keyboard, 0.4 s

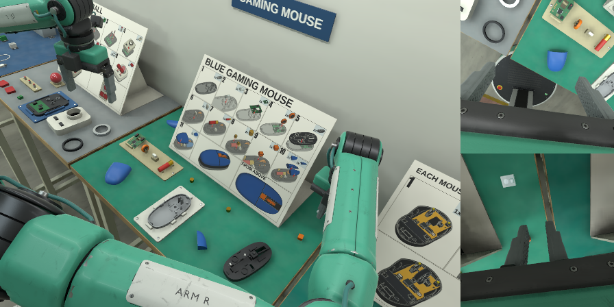R 273 609 466, 0 100 0, 73 0 -69, 23. L -317 455 708, 0 100 0, 94 0 -35, 110. Camera 1478, 5 67 74, 100 -7 0

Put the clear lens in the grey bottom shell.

R> d12 f19 w21 x4
